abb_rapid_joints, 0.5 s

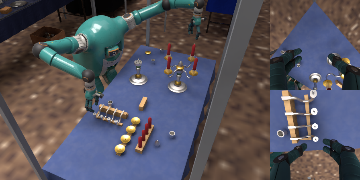R joints -17 119 29 108 -70 69 -84, 420 -420 893, 0 0 -100, 35 -94 0, 42, tips 0 -30 145, 12 29 147, -12 29 147. L joints 120 90 -79 72 -77 105 -19, 523 476 1058, 0 0 -100, 87 -49 0, 72, tips 0 45 145, 12 -44 146, -12 -44 146. Torso joints 405. Base. Camera 1288 -946 1883, -53 54 -66, 72 69 -2
T_ROB_R: MoveAbsJ [-16.6,119.1,29.2,107.8,-69.9,69.4,-83.8], vmax, fine, tool0;
T_ROB_R: g_MoveTo 41.7;
T_ROB_R: Set_thumb [0.0,-30.0,145.3];
T_ROB_R: Set_index [11.5,28.7,146.6];
T_ROB_R: Set_middle [-11.5,28.9,146.7];
T_ROB_L: MoveAbsJ [119.7,89.8,-79.0,72.2,-77.1,105.1,-18.6], vmax, fine, tool0;
T_ROB_L: g_MoveTo 71.8;
T_ROB_L: Set_thumb [0.0,44.9,145.1];
T_ROB_L: Set_index [11.5,-43.8,146.2];
T_ROB_L: Set_middle [-11.5,-44.0,146.3];
Set_torso [405.2];
Set_base [0.0,0.0,0.0];

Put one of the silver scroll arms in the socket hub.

T_ROB_R: MoveAbsJ [-21.8,121.7,27.0,108.2,-70.6,61.4,-83.7], vmax, fine, tool0;
T_ROB_R: g_MoveTo 41.4;
T_ROB_R: Set_thumb [0.0,-29.7,145.2];
T_ROB_R: Set_index [11.5,28.8,146.5];
T_ROB_R: Set_middle [-11.5,29.0,146.6];
T_ROB_L: g_MoveTo 71.9;
T_ROB_L: Set_thumb [0.0,45.7,145.0];
T_ROB_L: Set_index [11.5,-44.0,146.1];
T_ROB_L: Set_middle [-11.5,-44.1,146.3];
Set_base [-0.1,0.0,0.0];
